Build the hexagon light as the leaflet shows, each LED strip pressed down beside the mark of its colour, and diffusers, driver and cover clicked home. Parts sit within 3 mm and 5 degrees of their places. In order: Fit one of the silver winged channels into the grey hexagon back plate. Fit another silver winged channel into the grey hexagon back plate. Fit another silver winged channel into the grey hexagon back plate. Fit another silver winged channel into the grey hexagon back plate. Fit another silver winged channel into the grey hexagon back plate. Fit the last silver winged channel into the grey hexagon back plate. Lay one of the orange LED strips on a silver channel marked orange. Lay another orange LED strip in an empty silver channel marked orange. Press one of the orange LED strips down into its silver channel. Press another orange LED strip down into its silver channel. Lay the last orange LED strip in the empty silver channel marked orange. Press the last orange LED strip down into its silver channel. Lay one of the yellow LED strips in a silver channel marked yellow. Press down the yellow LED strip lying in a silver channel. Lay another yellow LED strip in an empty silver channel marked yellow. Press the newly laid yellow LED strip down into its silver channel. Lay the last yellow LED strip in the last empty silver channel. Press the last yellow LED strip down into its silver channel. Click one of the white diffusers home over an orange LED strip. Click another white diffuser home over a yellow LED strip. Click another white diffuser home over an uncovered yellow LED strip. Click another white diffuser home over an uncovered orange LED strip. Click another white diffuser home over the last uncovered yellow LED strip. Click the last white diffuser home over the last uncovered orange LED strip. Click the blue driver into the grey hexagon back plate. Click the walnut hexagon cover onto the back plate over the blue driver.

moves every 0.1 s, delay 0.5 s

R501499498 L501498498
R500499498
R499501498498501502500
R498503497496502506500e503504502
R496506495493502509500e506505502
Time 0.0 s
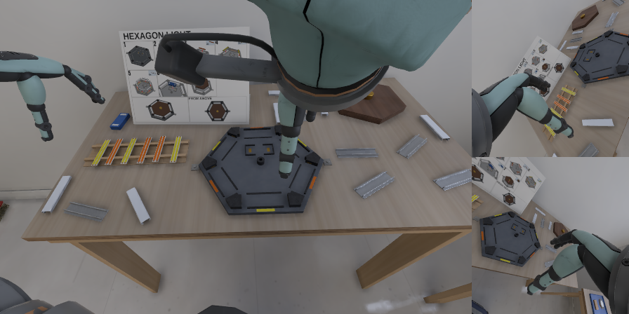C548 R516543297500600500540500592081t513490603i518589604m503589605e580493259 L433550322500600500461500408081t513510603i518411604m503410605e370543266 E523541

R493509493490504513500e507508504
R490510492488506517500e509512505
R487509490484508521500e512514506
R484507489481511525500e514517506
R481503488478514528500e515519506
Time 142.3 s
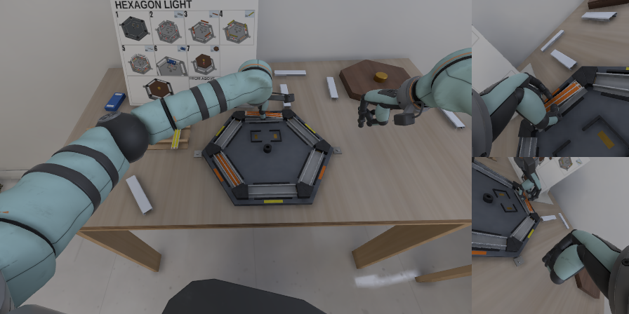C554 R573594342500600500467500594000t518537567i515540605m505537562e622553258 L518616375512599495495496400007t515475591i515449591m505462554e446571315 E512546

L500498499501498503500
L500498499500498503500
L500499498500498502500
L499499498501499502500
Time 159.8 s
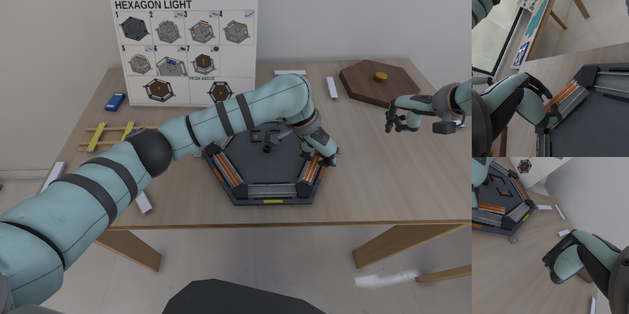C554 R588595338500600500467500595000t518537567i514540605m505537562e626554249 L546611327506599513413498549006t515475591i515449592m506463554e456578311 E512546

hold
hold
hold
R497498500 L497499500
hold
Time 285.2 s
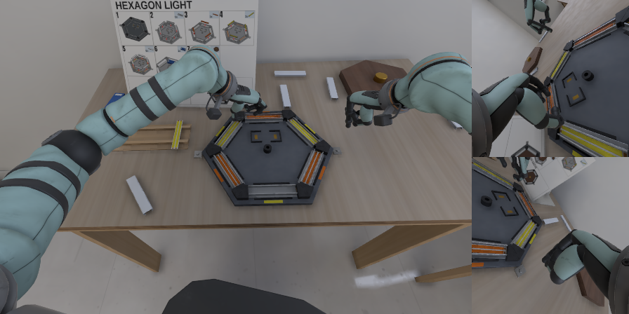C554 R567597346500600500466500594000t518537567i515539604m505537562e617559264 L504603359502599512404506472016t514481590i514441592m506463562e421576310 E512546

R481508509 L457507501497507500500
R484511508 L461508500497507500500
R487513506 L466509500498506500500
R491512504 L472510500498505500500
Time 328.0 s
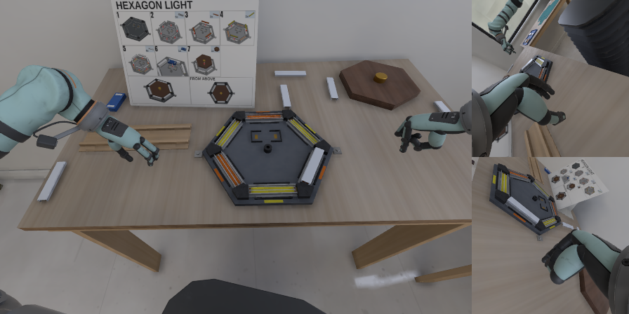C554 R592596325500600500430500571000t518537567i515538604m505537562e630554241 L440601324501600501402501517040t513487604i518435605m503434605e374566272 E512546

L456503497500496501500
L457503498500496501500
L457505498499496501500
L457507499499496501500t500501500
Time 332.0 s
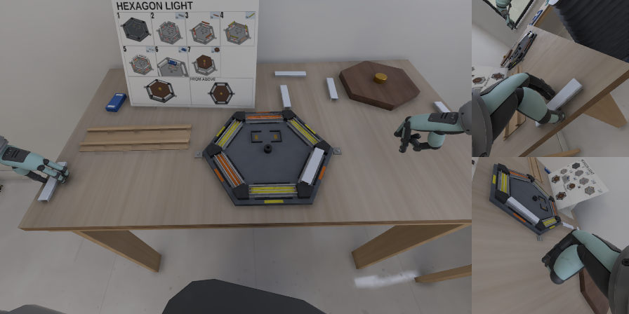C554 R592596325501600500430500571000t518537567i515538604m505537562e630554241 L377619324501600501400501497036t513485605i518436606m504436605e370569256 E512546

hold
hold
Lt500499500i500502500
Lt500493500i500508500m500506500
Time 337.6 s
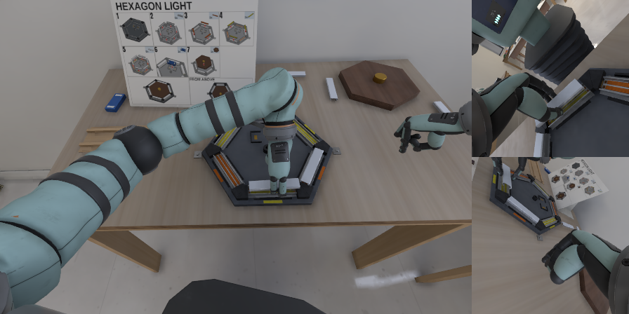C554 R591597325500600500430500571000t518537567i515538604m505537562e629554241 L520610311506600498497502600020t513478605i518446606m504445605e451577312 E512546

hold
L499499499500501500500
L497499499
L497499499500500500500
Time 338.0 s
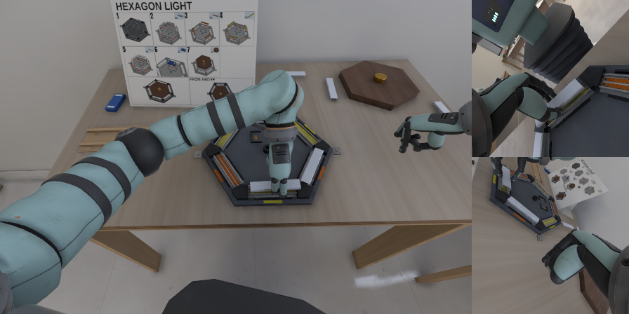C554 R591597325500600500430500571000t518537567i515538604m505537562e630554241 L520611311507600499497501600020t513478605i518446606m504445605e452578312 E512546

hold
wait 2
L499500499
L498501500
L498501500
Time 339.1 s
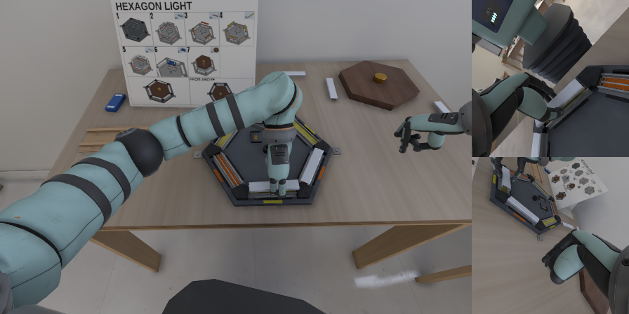C554 R591597325500600500430500571000t518537567i515538604m505537562e630554241 L519612311506600499497501600020t513478605i518446606m504445605e451578312 E512546

L498499499
L497499499
L498499499500500501500
L499500499500500502500
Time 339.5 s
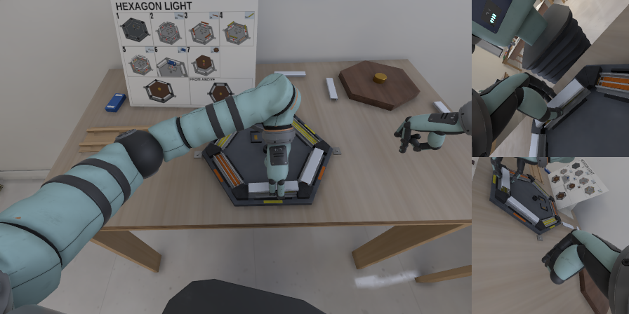C554 R591597325500600500430500571000t518537567i515538604m505537562e630554241 L519613311507600498498502600020t513478605i518446606m504445605e451579312 E512546

L499500499500500502500
L499500500500500502500
L499500500
L499500499500500501500
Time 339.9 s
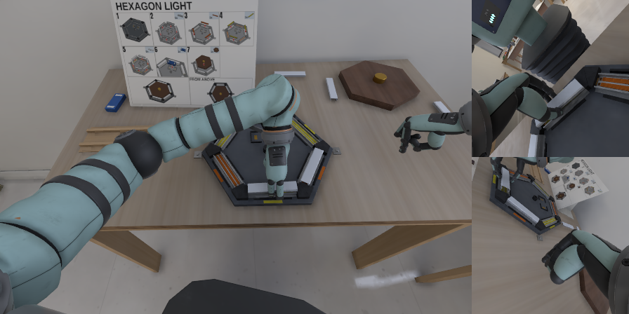C554 R591597325500600500430500571000t518537567i515538604m505537562e630554241 L519613311507600498498502600020t513478605i518446606m504445605e451579312 E512546

L499500499500500502500
L500500499
L499500499501500501500
L499500499
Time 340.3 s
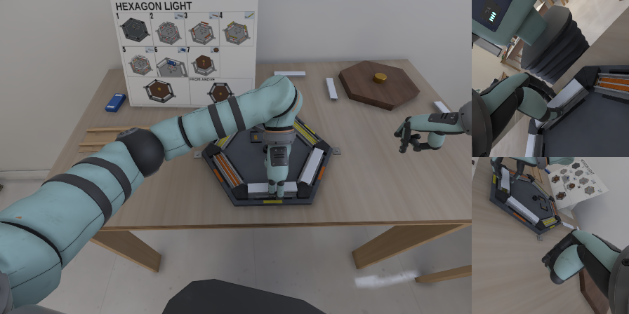C554 R591597325500600500430500571000t518537567i515538604m505537562e629554241 L519614311503600498498502600020t513478605i518446606m504445605e452578312 E512546

L499500499
L499500499
hold
L499500500
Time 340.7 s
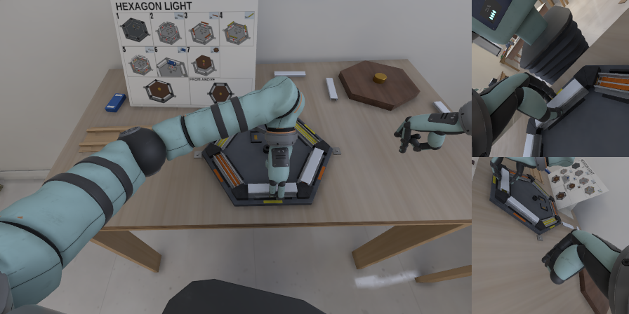C554 R591597325500600500430500571000t518537567i515538604m505537562e630554241 L519614311501600498498502600020t513478605i518446606m504445605e453578312 E512546

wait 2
Lt502489497i499507498
L499500499t502483495i499511497m500504499
Lt503479493i499514495m500506498
L499501499
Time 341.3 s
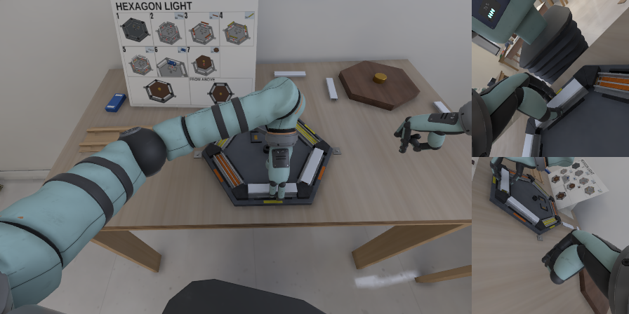C554 R591597325500600500430500571000t518537567i515538604m505537562e630554241 L519615311501600499498501600020t513478605i518446606m504445605e453578312 E512546

L499502499
L499502498
hold
L499499500
hold
L499499499
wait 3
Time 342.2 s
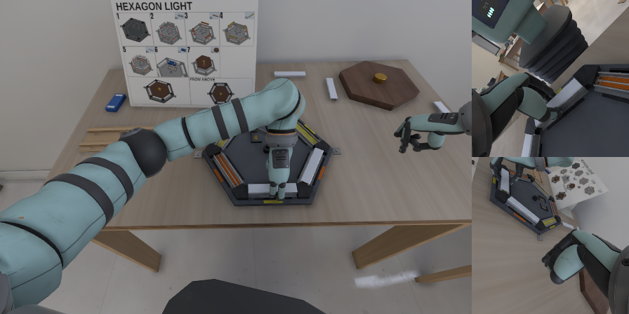C554 R591597325500600500430500571000t518537567i515538604m505537562e630554241 L519615311501600499498501600018t513478604i518447605m503446605e453578312 E512546

Lt502482494i499512496m500505498
Lt501492498i499505498m500502499
Lt500501500i500499500m500499500
hold
Lt500501500i500499500m500498500
Lt500502500i500498500m500498500
Lt500504500i500496500m500496500
Lt500508500i500491500m500492500
Lt500505500
Li500495500
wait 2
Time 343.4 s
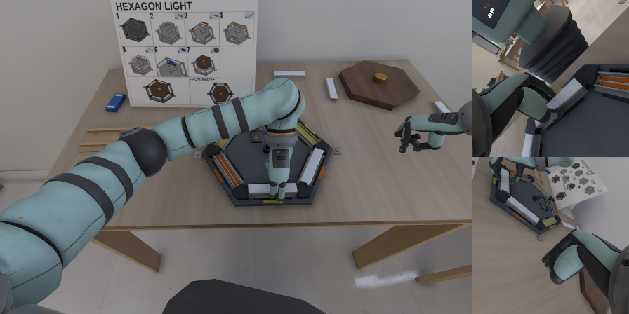C554 R591597325500600500430500571000t518537567i515538604m505537562e630554241 L519615311501600499498501600023t513480604i518445605m503444605e453578312 E512546

hold
L499498499t500499500
L498497499
L498497499
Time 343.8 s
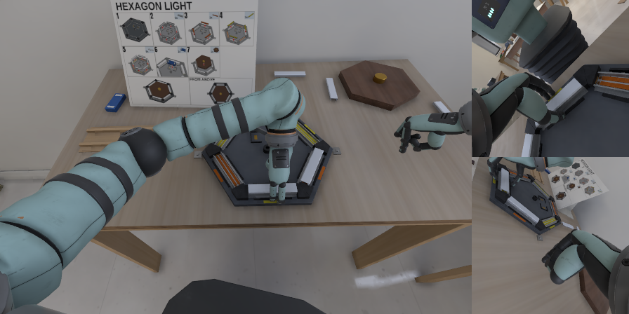C554 R591596325500600500430500571000t518537567i515538604m505537562e630554241 L519615311501600499498501600037t513486604i518436605m503436605e453578312 E512546

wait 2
L499495499
L498490499500499500500
L496484499500498500500
L493479500500496500500t500501500i500499500
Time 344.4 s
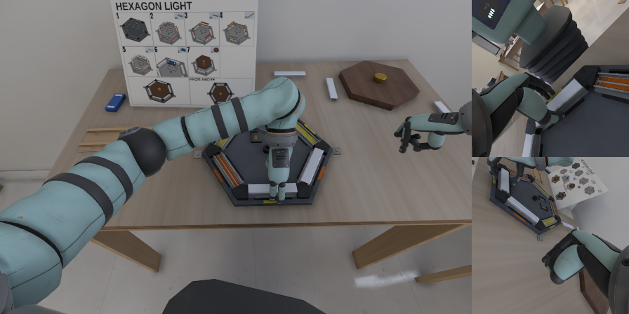C554 R591596325500600500430500571000t518537567i515538604m505537562e630554241 L519615311501600499498501600037t513485604i518436605m503436605e453578312 E512546

L487476502500492500500
L481475503499489500500m500499500
L478479504499488500500t500501500
L477485505500487500500t500501500i500499500
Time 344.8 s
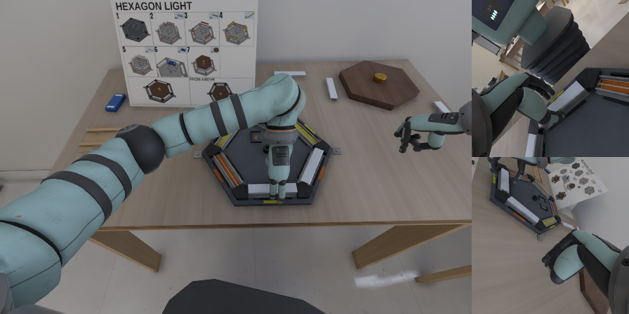C554 R591597325500600500430500571000t518537567i515538604m505537562e629554241 L519612311500600499497501600037t513485604i518436605m503436605e453576313 E512546

L477488505500486500500
L477490504500486500500t500501500i500499500m500499500
L476493504500487501500t500501500e474502495
L476494505499487501500t500501500i500499500m500499500
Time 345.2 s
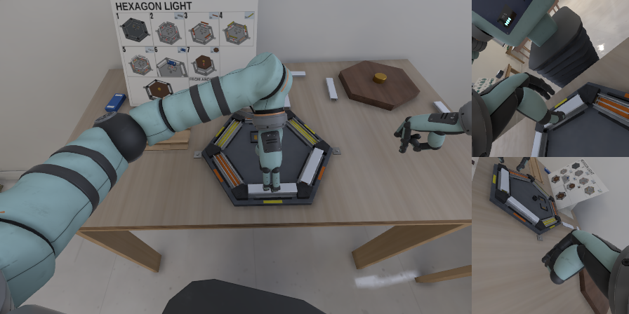C554 R591597325500600500430500571000t518537567i515538604m505537562e630554241 L513602312501600499484501599038t513486604i518435605m503435605e445571315 E512546

L476494505500486500500t500501500
L477494504500487500500t500501500i500499500m500499500
L478495504500488500500t500501500
L481495504500488500500t500501500i500499500
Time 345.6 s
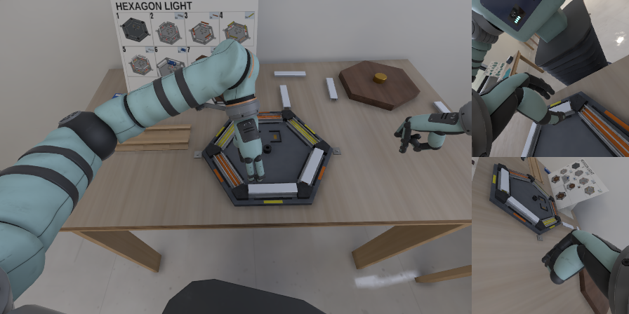C554 R592597325500600500430500571000t518537567i515538604m505537562e630554241 L503597315501600500463501593040t513487604i518434605m503434605e432570315 E512546

L484497503500490501500
L486498502500492501500
L490498502500494500500
L492499501500496500500t500501500m500499500
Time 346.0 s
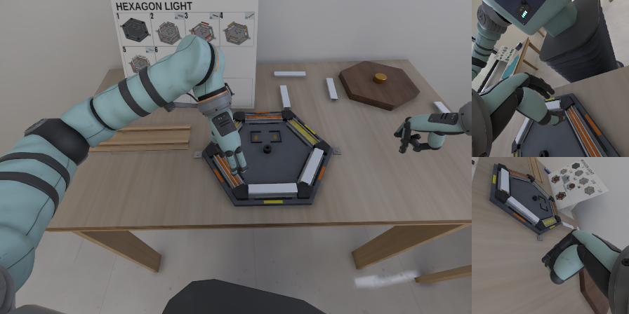C554 R592597325500600500430500571000t518537567i515538604m505537562e630554241 L493595318501600500445501583041t513488604i518434605m503433605e419571312 E512546

L494498501500497500500
L496498501500497500500
L497498500
hold
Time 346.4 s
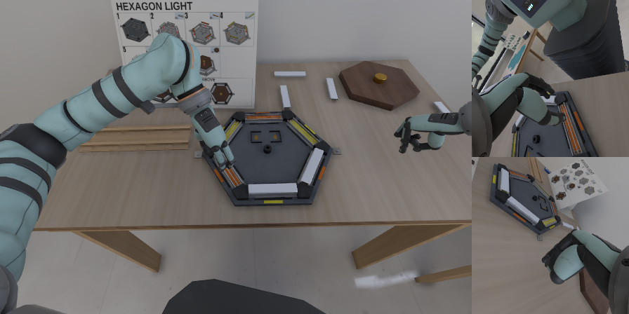C554 R592597325500600500430500571000t518537567i515538604m505537562e630554241 L486594319500600500433500574043t513488604i518433605m503433605e410570309 E512546

hold
hold
B502504496
B506515485
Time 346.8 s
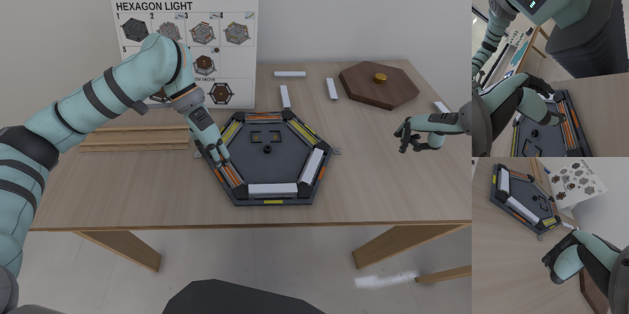C554 R592597325500600500430500571000t518537567i515538604m505537562e630554241 L484594320500600500429500571044t513489604i518433605m503432605e407570307 E512546

B512529472
B517539462
B519544458
B517542460
B513532469
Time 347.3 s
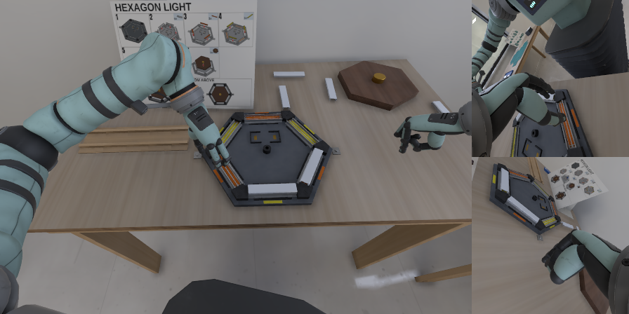C554 R591597325500600500430500571000t518537567i515538604m505537562e629554242 L484594320500600500429500571044t513489604i518433605m503432605e406570307 E512546

B508518482
hold
hold
hold
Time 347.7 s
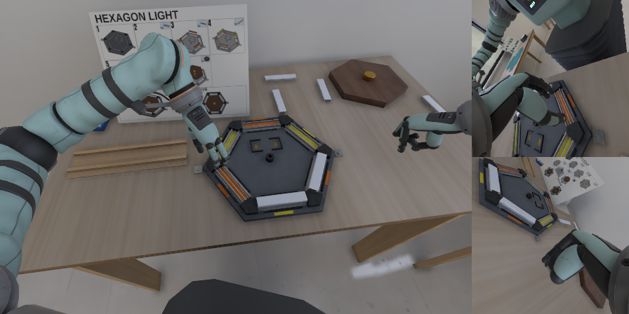C554 R591596325501600500430501571000t518537567i515538604m505537562e632554242 L484594320501600500429501571044t513489604i518433605m503432605e408570304 E512546

hold
hold
hold
hold
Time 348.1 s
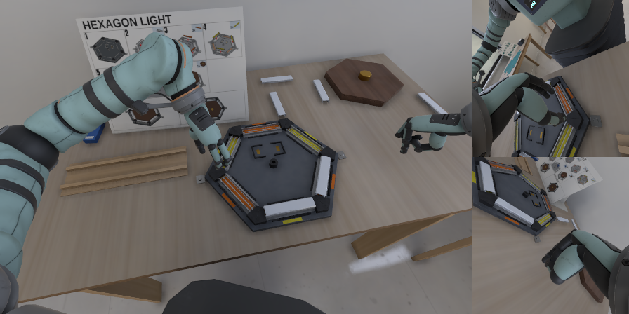C554 R592597324501600500430500571000t518537567i515538604m505537562e631554239 L485594319500600500429500571044t512489604i518433605m503432605e408569307 E512546

hold
L497498499501499500500
L491499501501498500500
L482500503501496499500
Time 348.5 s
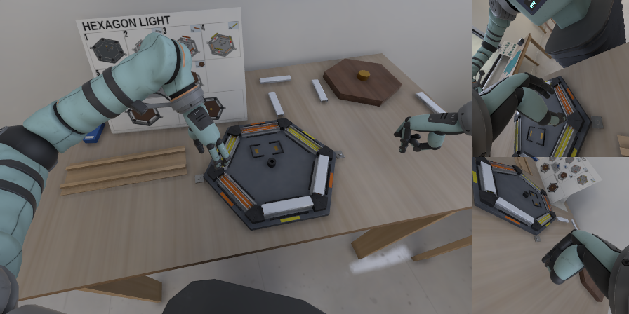C554 R592597325501600500430500571000t518537567i515538604m505537562e630554241 L484594320500600500429500571044t513489604i518433605m503432605e408570307 E512546

L474500504502493499500i500499500
L466499506503491499500
L460498508504490498500
L457498508504489498500
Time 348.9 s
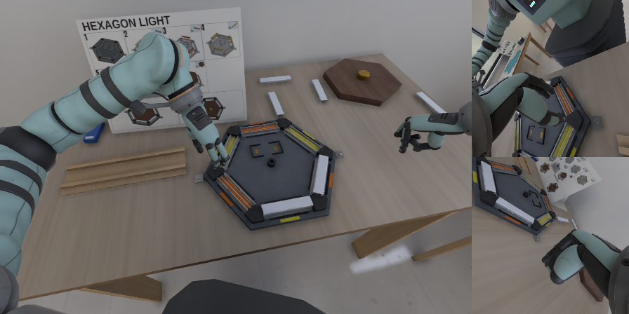C554 R591597325500600500430500571000t518537567i515538604m505537562e630554241 L483594320500600501429500570044t512489604i518433605m503432605e406569307 E512546

L457499509504489499500e472496472
L458500509504489499500
L459500509504488499500
L458500509504488499500
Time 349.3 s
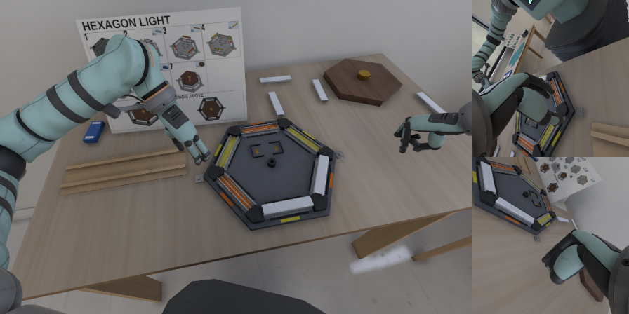C554 R592597325500600500430500571000t518537567i515538604m505537562e630554241 L471594323502600505421499561044t513489604i518432605m503432605e397568300 E512546

L458499510504489499500t500501500e484496475
L458500510504489499500
L458501511504489500500
L458501512504489500500
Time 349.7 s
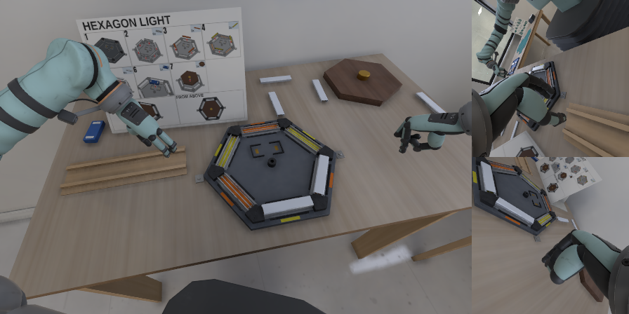C554 R592597325500600500430500571000t518537567i515538604m505537562e630554241 L452594328504599512411498546044t513489604i518432605m503432605e383566287 E512546

L458501512504489499500m500499500
L458501512504490499500e497506487
L458502512504490499500
L459502514503490499500
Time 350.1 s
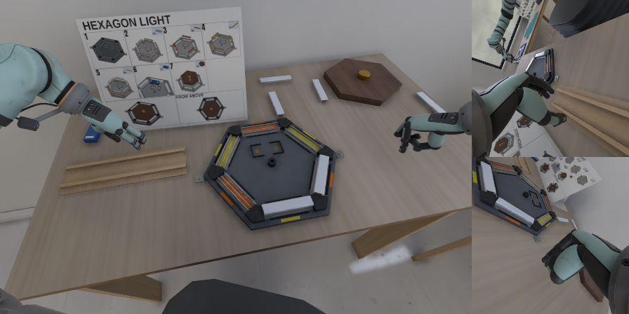C554 R592596325500600500430500571000t518537567i515538604m505537562e630554241 L433594334504598518404498530045t512490604i518432605m503432605e375564275 E512546

L461503517503490500500
L465505522503492500500
L469508527502495500500
L476513529501497500500
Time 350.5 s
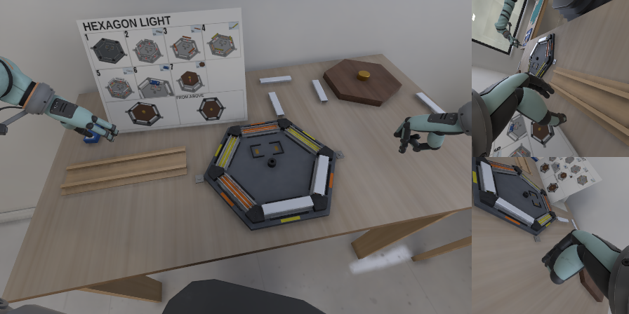C554 R592597325501600500430500571000t518537567i515538604m505537562e630554241 L414596340502597525401499514045t512490604i518432605m503432605e372565267 E512546

L484518528
L491519523
L495518516
L498515511
